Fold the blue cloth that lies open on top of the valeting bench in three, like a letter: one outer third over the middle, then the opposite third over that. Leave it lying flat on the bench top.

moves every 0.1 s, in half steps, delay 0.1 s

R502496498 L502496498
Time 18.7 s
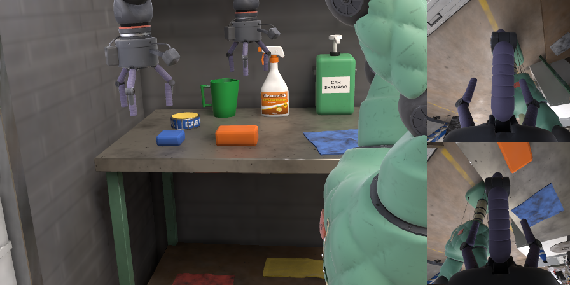C517 R521552599500600500517500598102e580457543 L459554498500600500517500598102e516470434

R502500498 L502502498
R502512498e496520504 L502514498e498520504
R502530496e496536504 L502532498e498538504
R502550496e496552504 L502550496e496554504
R502560496e494558506 L502560496e496560504
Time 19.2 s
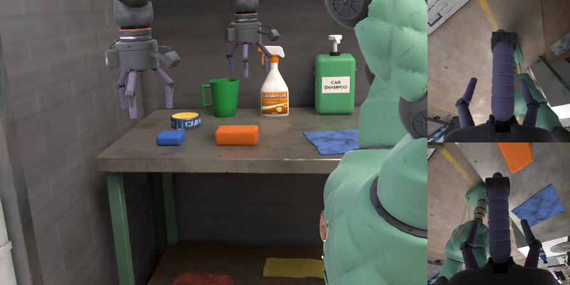C517 R521554599500600500517500598102e580459543 L459556498500600500517500598102e515472434

R502558498e494556506 L502558496e496558504
R502550498e496552504 L502550498e496552504
R502544498e496550504 L502544498e498550502
R502544496e498550504 L502544498e498552502
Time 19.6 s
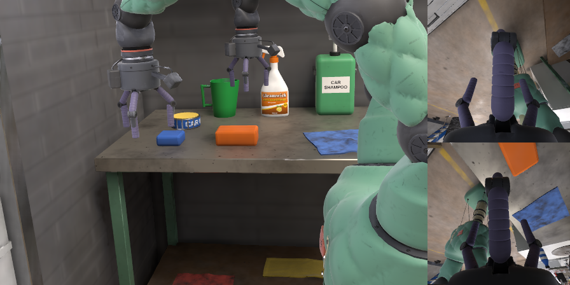C517 R521564599500600500517500598102e580468543 L459566498500600500517500598102e515481435

R502550496e496556504 L502550498e498558502
R500552498e496560502 L502552498e498560502
R500546498e498558502 L502548496e498558502
R502530498e500548500 L502532496e500550502
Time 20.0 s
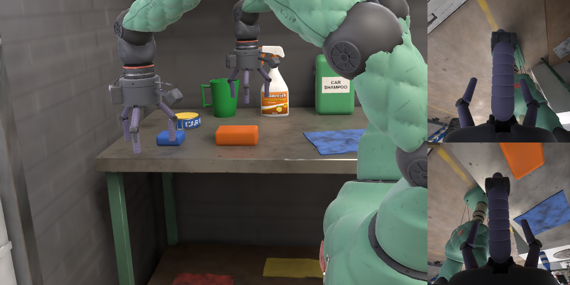C517 R521573599500600500517500598102e580476544 L459574498500600500517500598102e515489435

hold
L502502498
hold
hold
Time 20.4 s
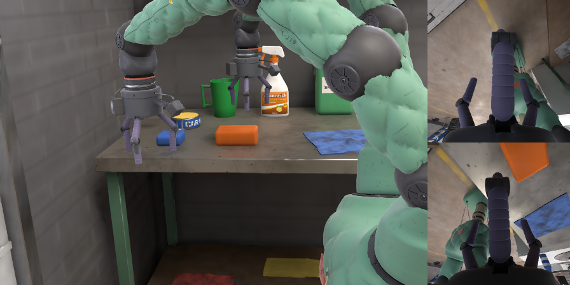C517 R521577599500600500517500598102e580482543 L459579497500600500517500598102e516495434

hold
hold
R520502501500502500500
R542506504500506500500
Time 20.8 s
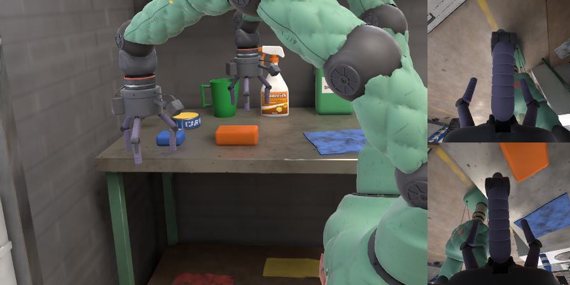C517 R521577599500600500517500598102e580482543 L459579498500600500517500598102e516495434

R574512510500510500500
R597516515500512500500
R613520518502514500500
R619520520502516500500
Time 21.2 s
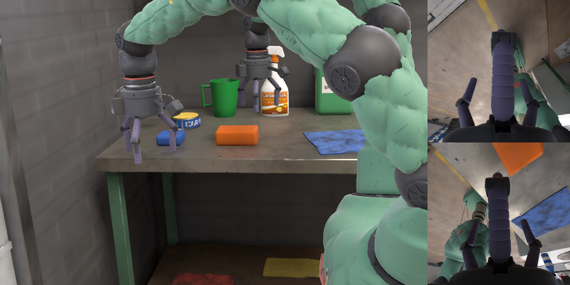C517 R530579601500600500522500598102e584481542 L459579498500600500517500598102e516495434

R619522520502516500500
R619520520500516500500
R621522518500516498500
R619522518500516498500
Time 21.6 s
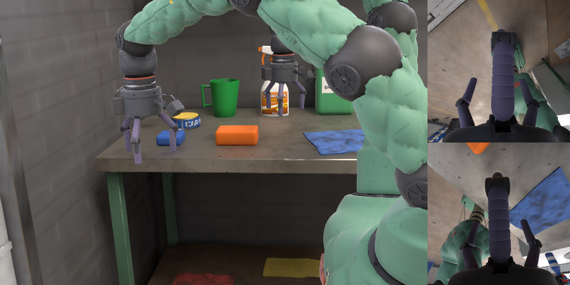C517 R552584605499600500531500595102e590479538 L459579497500600500517500598102e516495434

R619528518500516498500
R615534518500516500500
R607548517500516500500
R593562515502516498500
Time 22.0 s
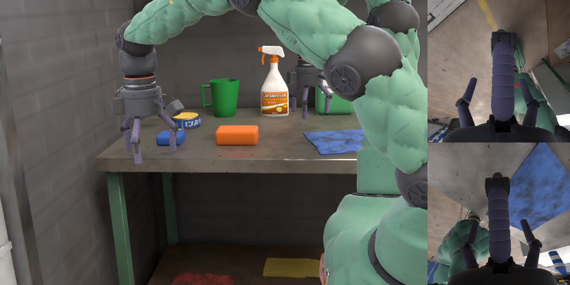C517 R569588608499600500539501592102e592479538 L459579497500600500517500598102e515495434

R566566509502514498500
R538560504502510498500
R516538499
R506518496
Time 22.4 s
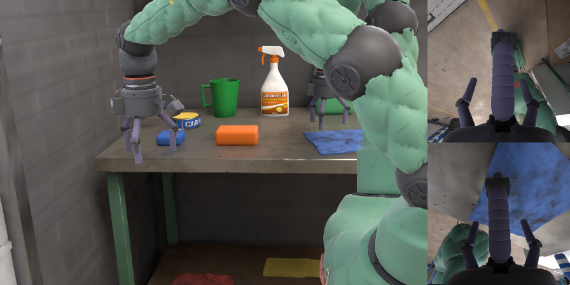C517 R581599610499600500546500589102e593482543 L459579498500600500517500598102e515495434

hold
hold
hold
hold
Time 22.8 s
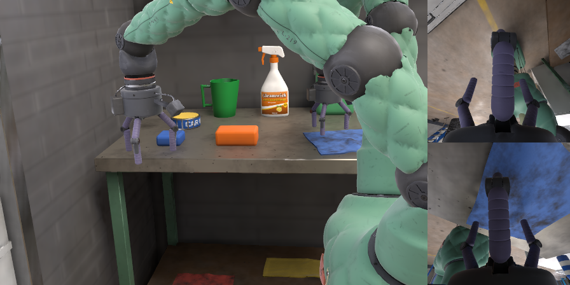C517 R582601610500600500547500588102e593483544 L459579497500600500517500598102e515495434

hold
hold
R502494498
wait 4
R504516498
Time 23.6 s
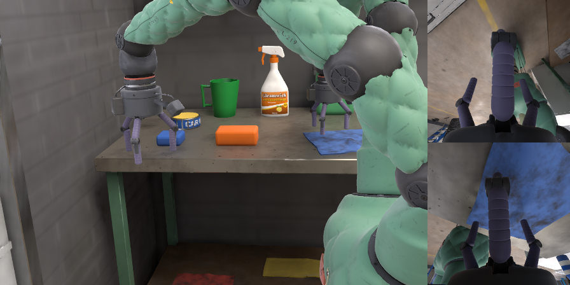C517 R582601610500600500547500588102e593483544 L459579497500600500517500598102e515495434

R504536498498502500500
R504548498
R502544498
R502530498
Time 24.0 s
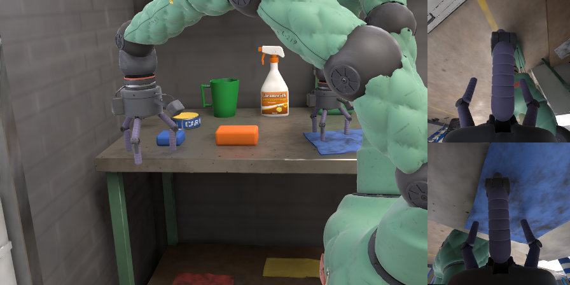C517 R582607610500600499547501588102e593485547 L459579498500600500517500598102e515495434

R502518498
R502508498
R502502498
hold
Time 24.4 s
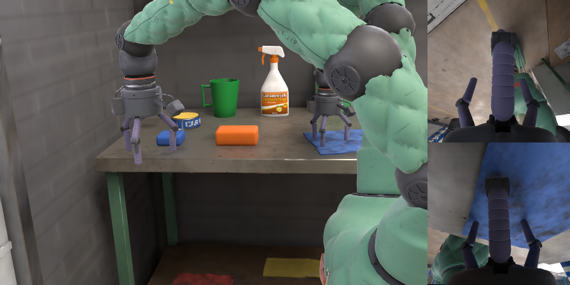C517 R582610610500600499547500588102e592487550 L459579497500600500517500598102e516495434

hold
R502500498
R502504498
hold
hold
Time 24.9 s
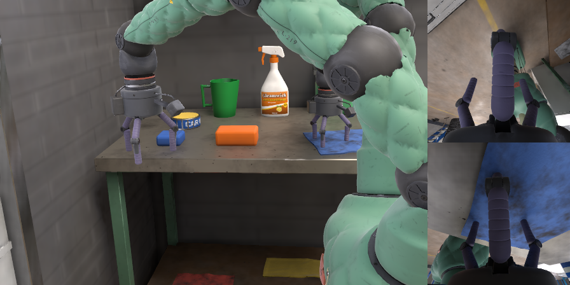C517 R582611610500600500547500588102e592487550 L459579497500600500517500598102e515495434

hold
R494500496
R482500495500502500500
R462500494500506500500
R442500493500510500500
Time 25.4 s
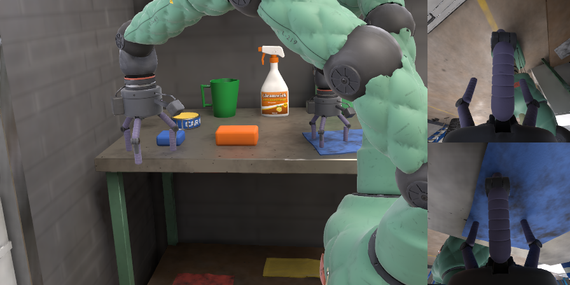C517 R581611610500600500548500588102e592487550 L459579497500600500517500598102e515495434

R426502492500514500500
R418502492500514500500
R416502492500514500500
R416500492500514502500
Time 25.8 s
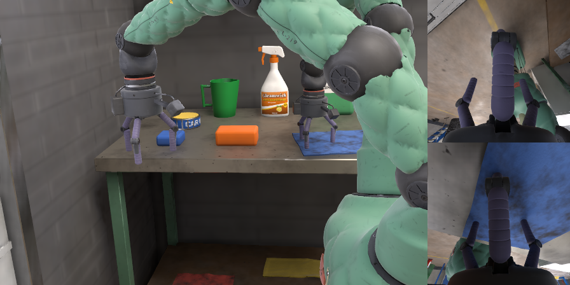C517 R569611609501600500554500584102e589488551 L459579497500600500517500598102e515495434

R416502490500516502500
R416502490500516502500
R424502492500514500500
R438502493500510500500
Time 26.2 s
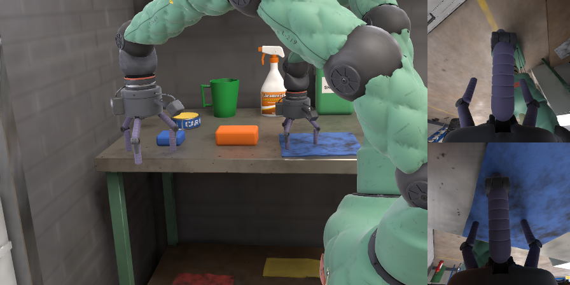C517 R556611609500600500561500579102e585489552 L459579497500600500517500598102e516495434

R458502494
R476500495500504502500
hold
hold
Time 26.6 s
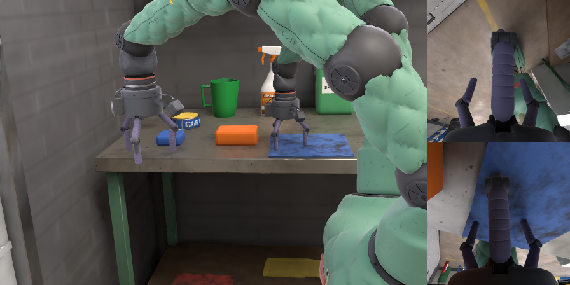C517 R549611608500600500564500577102e582490553 L459579497500600500517500598102e516495434

hold
hold
R500488496 L515498515502500502496
R502474496500498500490 L530500534502498504488
R502464500500490502490 L553502561504496506500
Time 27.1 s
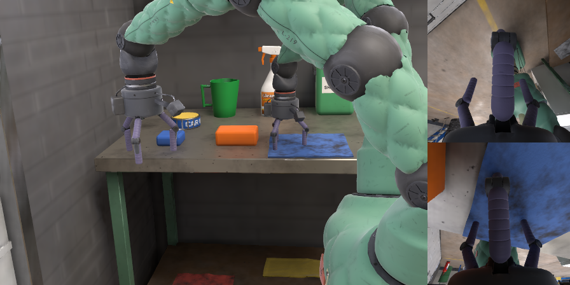C517 R549611608500600500564500577102e582490553 L460579499500600500517500598102e516495434

R506460506502480504490 L568504578506496506481
R505462512504472504500 L579506592508496508500
R505466516504468504481 L585506596508496508492
R501470520504468504500 L585506598508494508500
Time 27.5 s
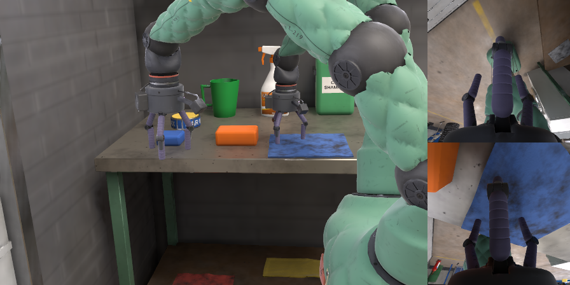C517 R549605610498600501555500583090e584488551 L470580512496600503515498599081e520494440

R499472522504468506484 L585506598508494508491
R497474526504468506500 L585506598508494508500
R497476528506468506491 L585506600508496508491
R496480530506468506500 L585504598508496508500
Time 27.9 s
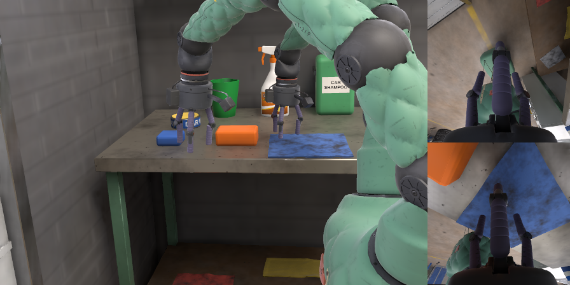C517 R549601614495600502539500592067e585487550 L484581528491599506512495599065e527494449

R495484528506468504491 L585506598508496508492
R492486530504468504500 L585506598508496508500
R490486532504466504491 L585508598508496508491
R490486532504466506500 L585506600508494508500
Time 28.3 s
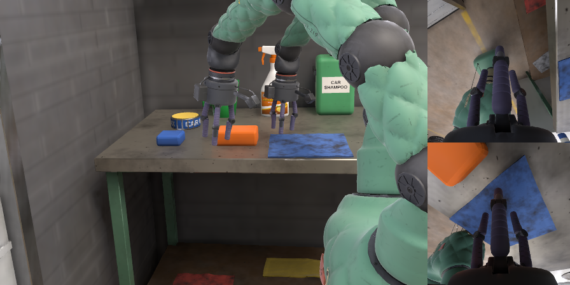C517 R548599619491600504519498598047e585488552 L499583547485598509510492599044e537497462

R492488532506468506493 L585506600507494510495
R492490530506468506500 L587504599507494510500
R490490532506468506500 L585506598507496510500
R488494531504468506500 L585504598508496508500
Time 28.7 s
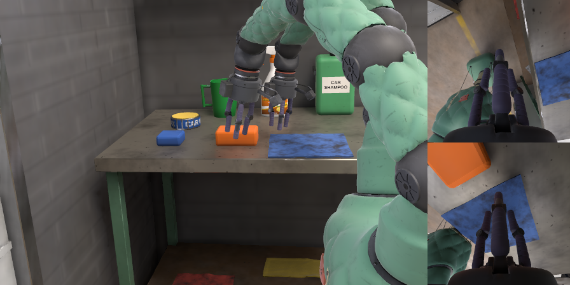C517 R546598624488599504503496600040e584489554 L511584561480597512507490599039e543502470

R486496531504468506500 L585508598508496508500
R485500527504468506500 L585514596508496508500
R485506523506468504500 L583524594508496508500
R483512517506468506500 L574544586508496508500
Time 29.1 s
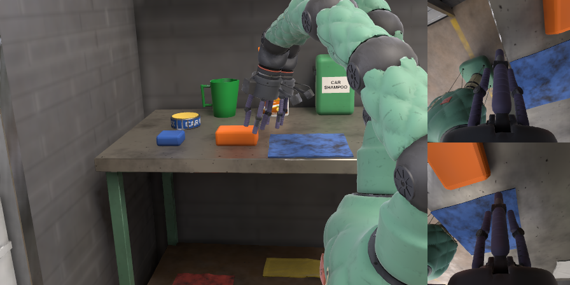C517 R544598630484599504485494599040e583492557 L525586578475596514505486599039e553511482

R483518511506468504500 L562564573508494508500
R484518505504472504500 L544572548508496508500
R488514499504480504500 L527564527
R494508498502488502500 L510540508
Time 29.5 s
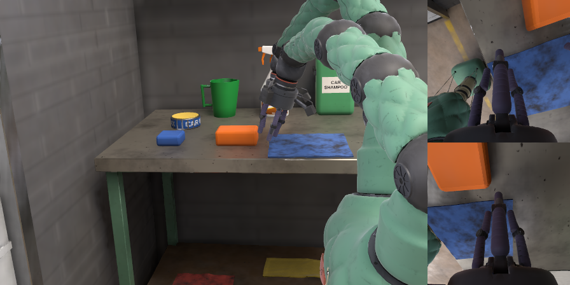C517 R541601632481598503468491594040e582495560 L535597590470594517503483599039e561525492

R498500496 L504518500504500502500
hold
hold
hold
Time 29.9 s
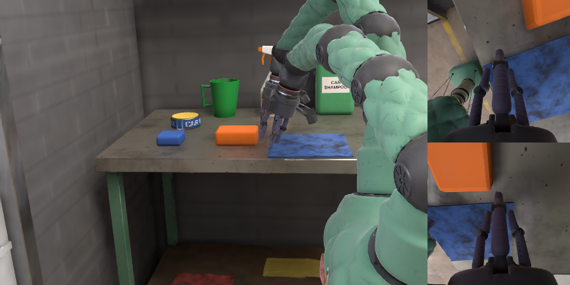C517 R540602632480598503465490593040e581495561 L535601590469593518503482598039e562527493

hold
hold
hold
L502492494
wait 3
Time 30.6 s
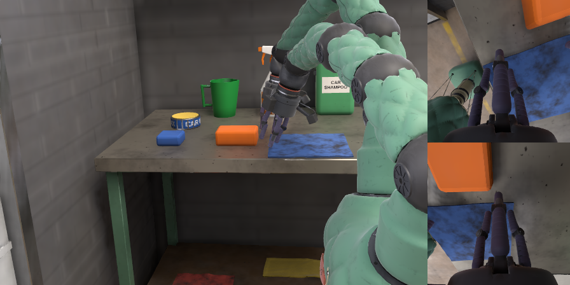C517 R540602632480598503465490593040e581495561 L535600590469593519503482598039e562527493

hold
R498508500500498502500 L496512494500494502500
R496518502 L492528494500490502500
R496526502 L492536494
R498526502 L494532496
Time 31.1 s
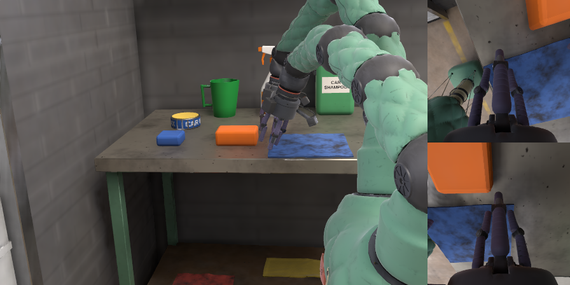C517 R540604632479598502465490593040e581496562 L535603590468593517500482598039e562528493

R500520500 L498524496
R502514498502500500500 L502518496
R502508498 L502512496
hold
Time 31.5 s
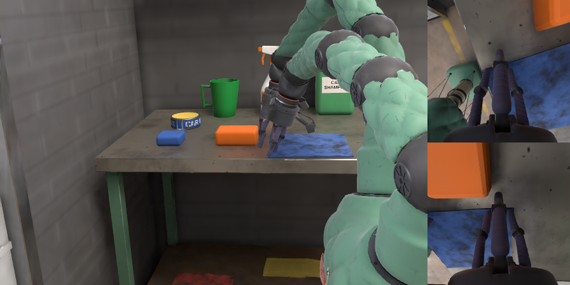C517 R539607633479598503464490593040e580498563 L534607590467593517499481598039e561530494

hold
hold
R502504494500500500492 L504508498500500500492
R504504492500500500490 L506508498500500500490
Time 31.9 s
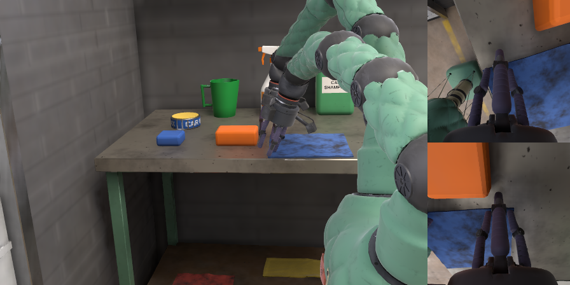C517 R539607633479598503465489593040e580498563 L534607590467593517499481598039e561531494

R506504490500498500490 L508508500500500498490
R509506488 L508510500
R509506486 L508510500500500496490
R507506486498500500490 L508510500500500496490
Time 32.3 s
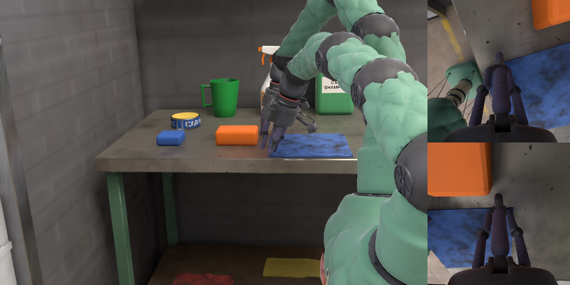C517 R540607632479598504464489593030e581498563 L535607591468593518499481598029e562531494

R507508486498500500490 L508512500500500496490
R507508488498500500490 L508512500500500498490
R507508488500500500490 L508514500500500498490
R507508488500500500493 L506512500500500498491
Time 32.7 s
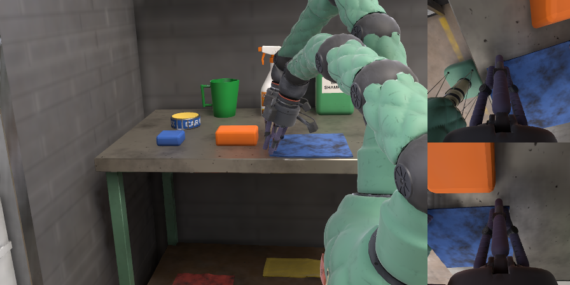C517 R541608631479598503464489593013e581497562 L536607591469593518499481598019e562532495

R505506490500500500495 L506514498498500498490
L504514496498500498490
L504514496
L502510496500500498494
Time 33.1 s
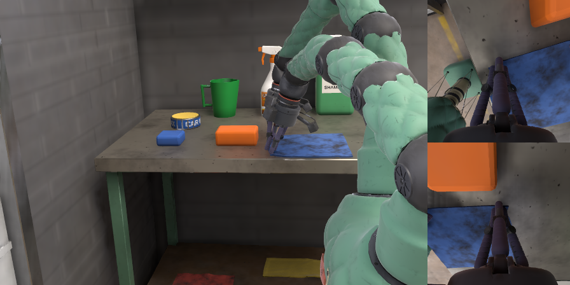C517 R541608630479598504464489593006e582497562 L536608592470594517498481598008e562533495

hold
hold
hold
hold
R504488494498500498500 L504490494500500498490
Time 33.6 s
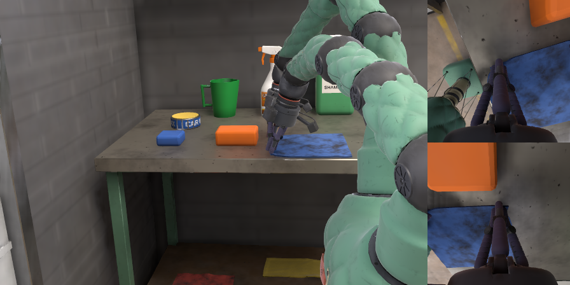C517 R541608630479598504464489593006e582497562 L536608592471594518498481598005e562533495

R508472494498500494500 L508472494500500494500
R516454493499500490500 L516454495503500490500
R524442493499500488500 L524440493505500486500
R537446490499500486500 L537444490507500484500
